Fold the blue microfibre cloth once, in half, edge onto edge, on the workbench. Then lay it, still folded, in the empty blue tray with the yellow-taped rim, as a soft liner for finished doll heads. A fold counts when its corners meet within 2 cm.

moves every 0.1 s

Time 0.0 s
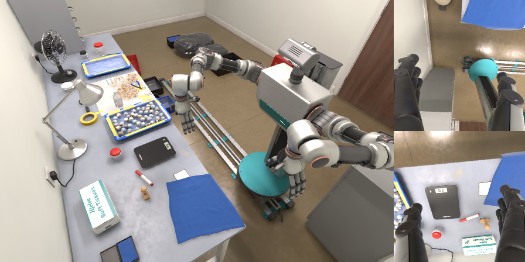C546 R478701462500600500547500412126t500425645i523574647m500574647r477574647e508657541 L574681362500600500453500588126t500576645i523426647m500426647r477426647e654645362

hold
Li500498499r500498499
Li500490495r500490495
Li500486493r500486493
Li500480489r500480489
Li500484491r500484491
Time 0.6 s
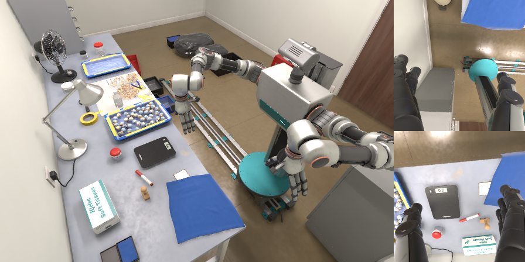C546 R478701462500600500547500412126t500425645i523574647m500574647r477574647e508657541 L574681362500600500453500588126t500576645i523410638m500426647r477409638e654645362

Li500487491r500487491
Li500491492r500491492
hold
hold
Ri500503499r500503499
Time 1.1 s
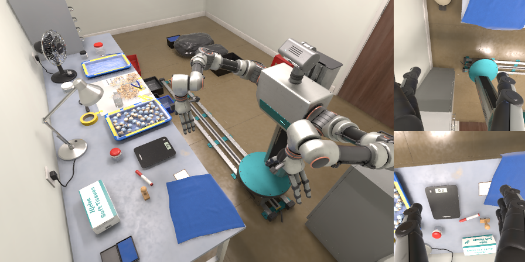C546 R478701462500600500547500412126t500425645i523574647m500574647r477574647e508657541 L574681362500600500453500588126t500576645i523398629m500426647r477398629e654645362

Ri500511495r500511495 Li500499500r500499500
Ri500517491r500517491
Ri500519489r500519489
Ri500514491r500514491
Ri500512491r500512491
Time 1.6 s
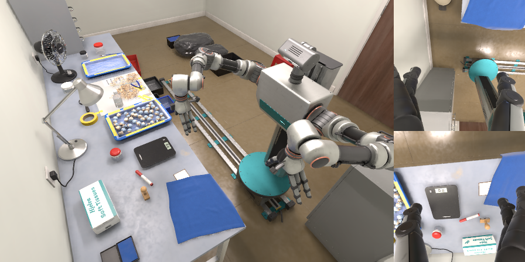C546 R478701462500600500547500412126t500424645i523594636m500574647r477594636e508657541 L574681362500600500453500588126t500576645i523397629m500426647r477397629e654645362

Ri500509493r500509493
hold
Ri500504497r500504497
B500501504
B500503516
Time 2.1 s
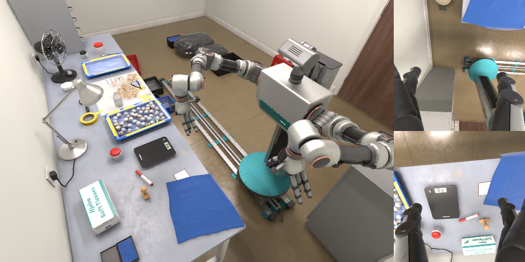C546 R479701460500600500548500412126t500424645i523603629m500574647r477603629e508657540 L575681362500600500452500588126t500576645i523398629m500426647r477398629e655645362

B500505531
B500507545
B500509556
B501510565
B502511570
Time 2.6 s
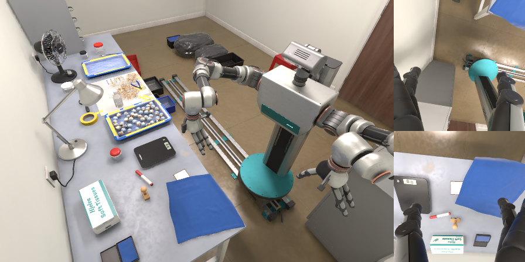C546 R494701425500600500564500423126t500424645i523603629m500574647r477603629e506657513 L608681348500600500436500576126t500576645i523398629m500426647r477398629e682645363

B502511571
B502510568
B502509561
B503507552
B503505540
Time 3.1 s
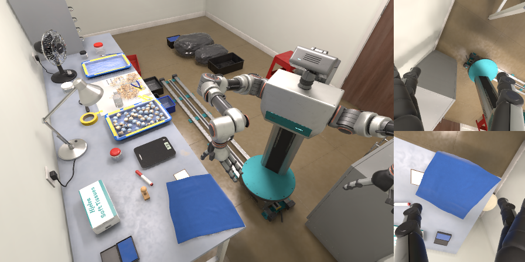C546 R519701389500600500580500440126t500424645i523603629m500574647r477603629e511657475 L648681340499600500420499560126t500576645i523398629m500426647r477398629e718645373

B501504525
B500502510
hold
hold
hold
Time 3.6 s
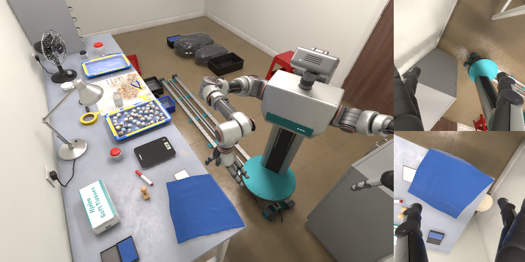C546 R522701385500600500582500442126t500424645i523603629m500574647r477603629e513657469 L652681340500600500418500557126t500576645i523398629m500426647r477398629e724645375

hold
hold
hold
hold
hold
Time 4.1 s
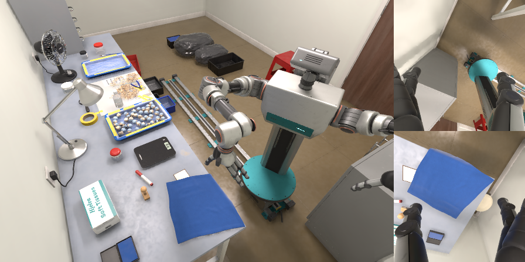C546 R522701385500600500582500442126t500424645i523603629m500574647r477603629e513657469 L652681340500600500418500557126t500576645i523398629m500426647r477398629e724645375

hold
R492508502499504502500t500503500m500498500 L484510510499503502500t500497500m500503500
R483516503498508503500t500508500m500492500 L466519519497506503500t500492500m500509500
R478519504497509503500t500512500m500488500 L459522523497507503500t500488500m500512500
R478519505497509504500t500511500m500489500 L459522523497507504500t500489500m500511500e485497495
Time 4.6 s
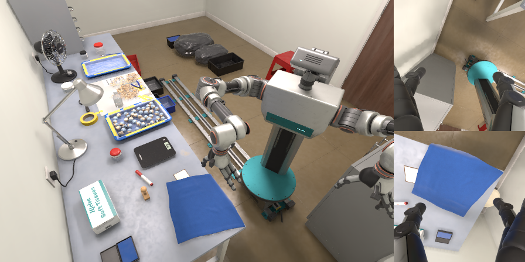C546 R515708386495600497575502434113t500433645i523603629m500564647r477603629e509659472 L639689348496600497423499564113t500567645i523398629m500436647r477398629e721646373

R481518505497509504500t500509499m500489499 L461523522497507504500t500491500m500511500e483496495
R483517504497508504500t500507499m500489499 L463522522498507504500t500493500m500511500e481497494
R482517503497508503500t500506500m500489500 L463522522498507504500t500494500m500511500e479498494
R480518503498508503500t500506500m500488500 L462521521498506504500t500494499m500511499e478498494
R481518504498508503500t500507500m500487500 L462521521498506504500t500493499m500511500e476498494
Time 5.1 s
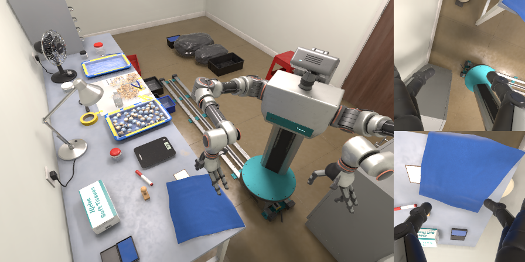C546 R505717388488599494563503423087t500443645i523603629m500548647r477603629e504663477 L619701359490599493432498573087t500557645i523398629m500452646r477398629e709643371

R482517504498507503500t500508500m500488500 L464521521498506504500t500492499m500512500
R482517504497507504500t500509500m500489500 L465520521497506504500t500492499m500511500
R483516503497507504500t500509500m500495500 L464520520498506504500t500491500m500505500
R483517503498507503500t500509500m500496500 L465520520498505504500t500491500m500505500
R482517503498506502500t500509500e496505505 L466520519498505503500t500491500e469498498
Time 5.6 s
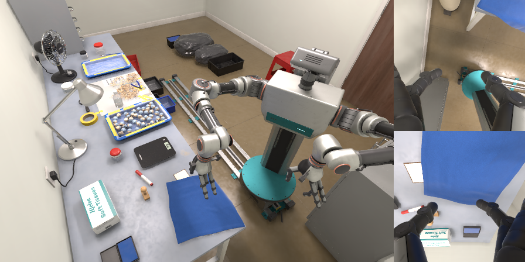C546 R495727390482598492552503415064t500454645i523603629m500536647r477603629e501668480 L600712371483598490440498580065t500546645i523398629m500463647r477398629e693643368

R483516503498506503500t500509500 L466519519498505503500t500491500e467498500
R484515504498506503500t500499500m500497500 L466519519498505503500t500499500m500505499e467500500
R484516503498505502500t500504499i500498502m500488498r500498502 L467519519498504503500t500492499i500502502m500515497r500502502
R483516503498505502500t500502500i500500499m500499500r500500499 L468518518498504503500t500496500i500500499m500499500r500500499
R484516503498505502500t500505499m500502500 L469518518499504503500t500493500i500501500m500505500r500501500
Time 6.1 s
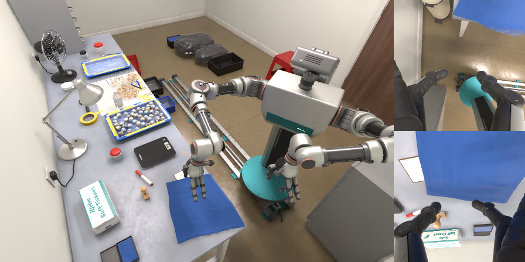C546 R486735392477597491543502410052t500460645i523602630m500530646r477602630e499672483 L582722381478597488447499585049t500538645i523399631m500471646r477399631e674643369

R485515503498505502500t500504500m500506501 L469518518499504503500t500498500i500498498m500492501r500498498
R485514503499505503500i500504497r500504497 L469517517498504502500e466504506
R484515503499504503500i500504496r500504496 L470517517498503502500i500496496r500496496e467503508
R485515503498504502500 L471517517499503502500i500496496r500496496e468506508
R485514503498504502500i500501499r500501499 L471517517499503502500
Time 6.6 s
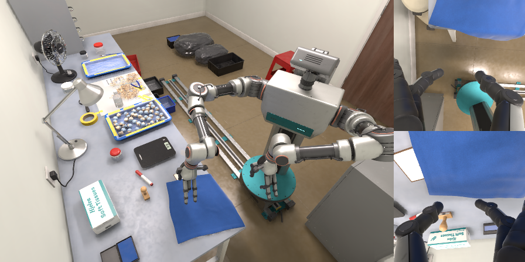C546 R477743394472596491535501406054t500463645i523603629m500535647r477603629e497676484 L565732391474596487453499588053t500536645i523400632m500466646r477400632e655647372

R486514503499504502500 L472516516499503502500i500498498r500498498
R486514503499504501500 L472516516499503503500
R486514502499503501500 L472515515498503503500
R486514502499503502500 L473515516498503502500
R487513503499503502500 L474515515499503501500i500497498r500497498
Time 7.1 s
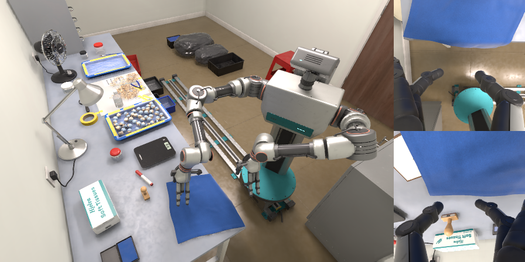C546 R469751395469595492528501404054t500463645i523603629m500535647r477603629e496681484 L550740400471595487458500591053t500536645i523402633m500465646r477402633e639652378

R487513503499503501500 L474515515499502501500
R487514502499502501500 L474515515499502502500i500496496r500496496e475510514
R488512502499502501500 L477514514e478509514
R493507502 L486508508
hold
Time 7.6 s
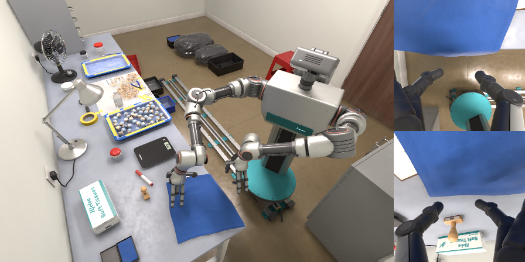C546 R464757396467594492525500403054t500463645i523603629m500535647r477603629e496685484 L539747406469594486460500592053t500536645i523398629m500465646r477398629e627658384

hold
hold
R499509500499500502500
R499518499499500503500e500507499
R500520499e501507498
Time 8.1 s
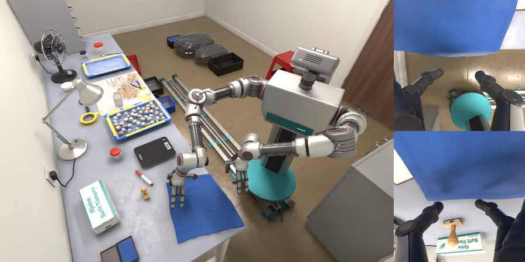C546 R464761396465593491525500403054t500463645i523603629m500535647r477603629e496686484 L539746406469594486460500592053t500536645i523398629m500465646r477398629e627658384

R500517499499500502500e501505497
R500514500e500507500
R501510500e500505499
R500509501
R500507500
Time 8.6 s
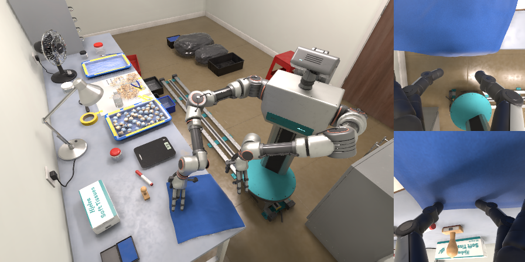C546 R464767396463592490525500403054t500463645i523603629m500535647r477603629e496689483 L539746406469594486460500592053t500536645i523398629m500465646r477398629e627658384

R498507497501498499500
R495506494501497499500 L499501500
R490506490500495500500
R486506486500493500500t500501500
R485506483500491499500m500502501
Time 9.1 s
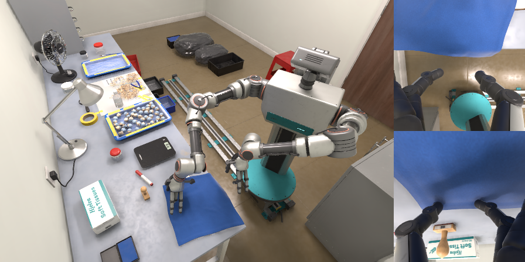C546 R460767391464593488533501406053t500463645i523603629m500533646r477603629e498690480 L539746406469594486460500592053t500536645i523398629m500465646r477398629e627658384

R484506481499490499500m500503501
R484506482499491500500
R485506484500492500500
R488506487500493500500t500501501m500503501
R492505491500495500500m500503501 L498501500500501500500
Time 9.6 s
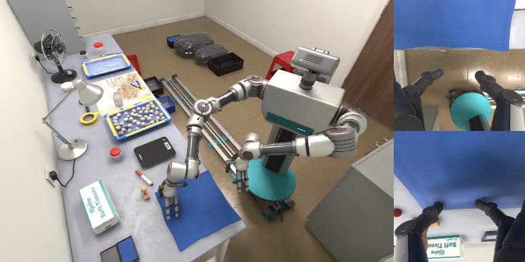C546 R453767383467593483547500412053t500463645i523603629m500534646r477603629e502694472 L539746406469594486460500592053t500536645i523398629m500465646r477398629e627658384

R495499496 L491501504500501501500
R497491499m500503501 L482501509499502502500
R497483501t500501500 L474500515499503503500
R498479504m500500499 L470500519499504504500
R497482506t500500499m500498499e496487507 L469502519498504504500
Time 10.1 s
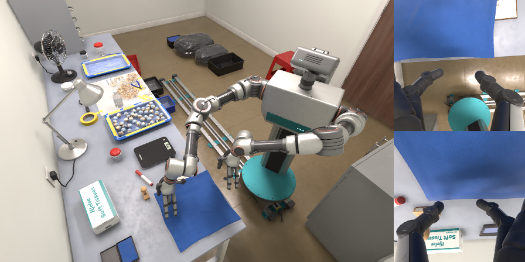C546 R451759384467593482548500412054t500464645i523603629m500537647r477603629e502692472 L527747413464592487465500594053t500536645i523398629m500465646r477398629e620661390

R495487508500500499500e495489505 L469505519498503504500
R492492511501500498500t500499500 L468510519499503504500
R490493514502500497500 L467514519499504504500
R489495518502500496500 L466517520498504505500e479528521
R488496518502500496500 L468518519498504505500e481531520
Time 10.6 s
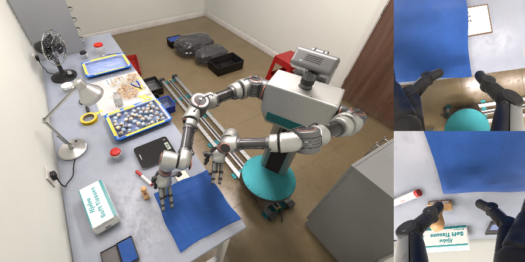C546 R447755391472595484548500412054t500463645i523603629m500535646r477603629e499688477 L510753424457589487471500596053t500536645i523398629m500465646r477398629e609672401

R492498512 L480512512e489520513
hold
R501500500
L501500499
R500502500 L500502500
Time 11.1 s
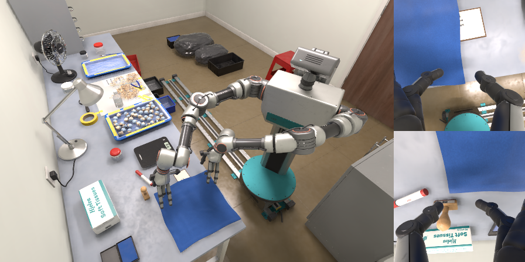C546 R446755393473595485548500412054t500463645i523603629m500535646r477603629e498688479 L506755426455588487473500596053t500536645i523398629m500465646r477398629e606678405

R500510501 L503510498501500498500
R501517501501500499500 L507517496501500496500
R501519500 L507519495501499495500
R501518499500500499500 L505518497501499496500
R501517500e502505497 L502516499e500515498
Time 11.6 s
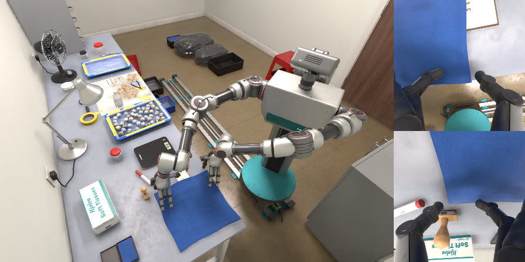C546 R446764393474596486548500412054t500463645i523603629m500535646r477603629e499692477 L509764424461591488472500596053t500536645i523398629m500465646r477398629e605683404

R500515500 L501515500e501515497
R500511500 L501512500e501511498
R500509500 L500509500
Lm500499501
Rt500501500m500499501 Lm500500501
Rm500500501 Lt500500501
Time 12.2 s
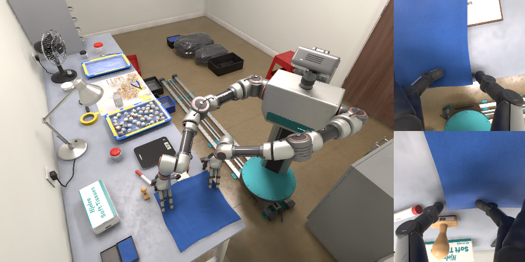C546 R446767393474595485548500412053t500463645i523603629m500534646r477603629e500693476 L509767425460591488472500596053t500536644i523398629m500465646r477398629e605687403

Rt500502500m500499501 L500507499t500499501m500502501
Rt500504500i500499501m500495500r500499501 Lt500496500i500501501m500506500r500501501
Rt500508499i500495504m500490499r500495504 Lt500491499i500504504m500513498r500504504
Rt500511498i500494505m500485497r500494505 Lt500488498i500506505m500517497r500506505
Rt500512498i500494505m500484497r500494505 Lt500486497i500506505m500518496r500506505
Rt500510498i500494505m500490498r500494505 Lt500487498i500506505m500511498r500506505
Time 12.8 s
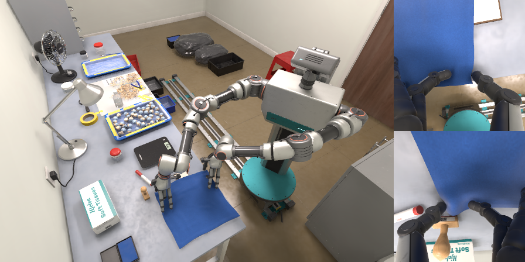C546 R446767394474595486548500412032t500470644i523597634m500520644r477597634e500694476 L509767425460591489472499596031t500529643i523403634m500481643r477403634e605688403

Rt500507500i500494505m500497501r500494505 Lt500489499i500506505r500506505
Rt500507500i500493505m500498501r500493505 Lt500494500i500507505m500502501r500506505
Rt500507500i500493504m500497500r500494504 Lt500495501i500507505m500502501r500506505
Rt500511498i500497502m500490497r500497502 Lt500494500i500504503m500504500r500507505
Rt500514497i500495503m500485495r500497502 Lt500492499i500503502m500507498r500506504
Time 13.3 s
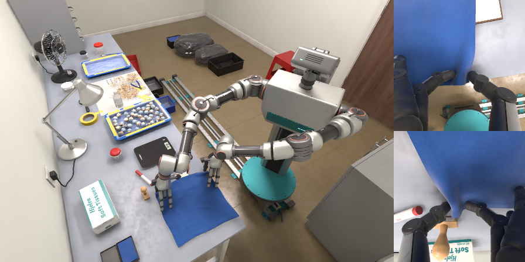C546 R446767394474595486548500412017t500478643i523591638m500513643r477590639e500694476 L509767425461591488472500596019t500522643i523411640m500485644r477405636e605687403

Rt500520493i500493504m500476489r500496502 Lt500484496i500501500m500518493r500504503
Rt500520493i500493504m500477489 Lt500479492i500499499m500525488r500505503
R499505500501500500500t500518493i500493504m500479490r500497502 Lt500480492i500501500m500524488r500507505
Rt500518493i500493504m500478489r500495502 Lt500482493i500504502m500522489r500506504
Li500506503r500507504
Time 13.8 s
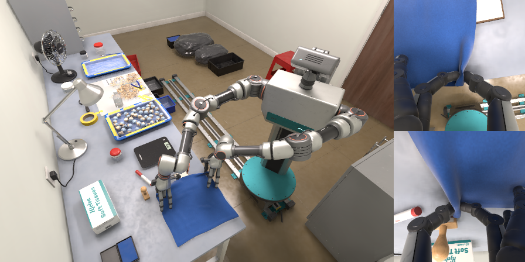C546 R446767393475596485548499412002t500487642i523589639m500506641r477583643e499694477 L510767425461591487472501596002t500513642i523414641m500493641r477406636e605687404

Rt500518492m500477488r500497501 Li500506503m500522488r500507505
Rt500519492i500493504m500476487r500496502 Lt500481492i500505503m500524487
Rt500519491 Li500505502
Rm500475486 Lt500481491r500505503
Rt500520490i500493504 Lm500525486r500505503
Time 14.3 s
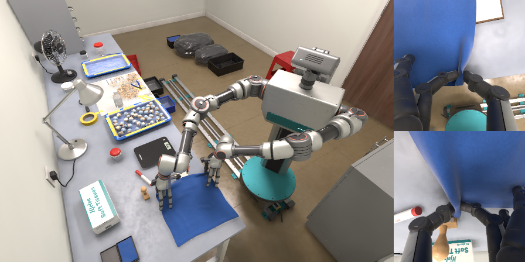C546 R446767393475596485548499412001t500487643i523589640m500507642r477578645e499694476 L510767425461591487472501596002t500512642i523422645m500493642r477407637e605687404

Lt500480491i500501500
Lr500507504
R498505500 L498505498
R498497500501501500500 L498497498501497502500
R499487500501502500500m500474485 L498488499500494503500t500480490m500526485
R499481500501502501500i500493504 L498481501500494503500m500527485r500507504
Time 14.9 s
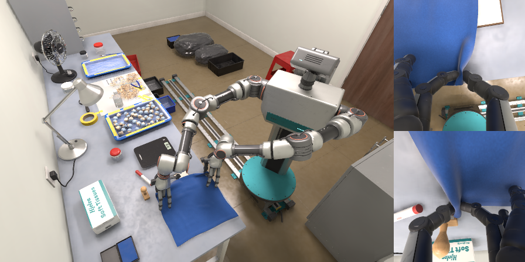C546 R446765393475596486547499412001t500487643i523583642m500507642r477578645e499692477 L509765424460591486468500595002t500512643i523422645m500492643r477411639e605685403

R500478500t500515494i500494503m500481491r500499500 L499478502499495503500t500485493i500501501m500520490r500507504
R501479500501501500500t500509497i500495502m500489496r500497501 L500480501499496502500t500491496i500503501m500512495r500507504
R500482499t500508497m500492497r500498500 L499482500500498502500t500492497i500502501m500510497r500507504
R500484498500500500500m500490497r500499500 L498484499500500502500i500501500r500506503
R501484499m500490496r500501500 L498484500i500499500
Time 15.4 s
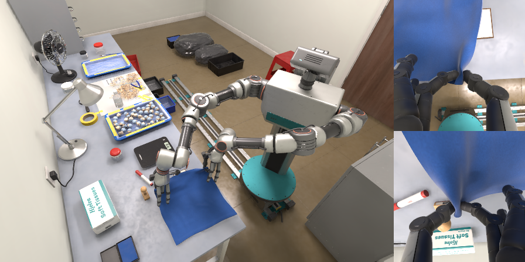C546 R446754393474596487546500411003t500487643i523577645m500508643r477575646e499687477 L508754424457588483463500593003t500513644i523424646m500492644r477421645e606677403

R501484499 L498485501499500501500
R500485499500499500500t500509497r500502500 L497485501499500501500t500490496i500499500
R500487499 L496487501500501501500i500499500
R500489499500498500500 L496489500500501501500m500511495
R500493499m500489495 L498493499
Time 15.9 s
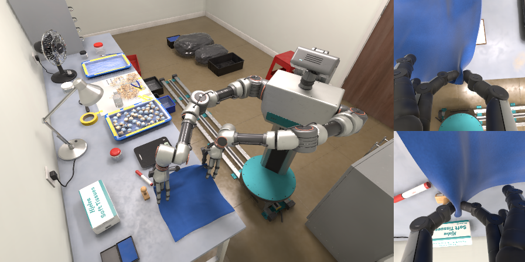C546 R446746392474596486547500412002t500487644i523577645m500508644r477578646e499684478 L507747425455588483464500593003t500513644i523422645m500492644r477423645e607674404

Rr500500499
hold
Rt500509496 L500501500500501500500
hold
hold
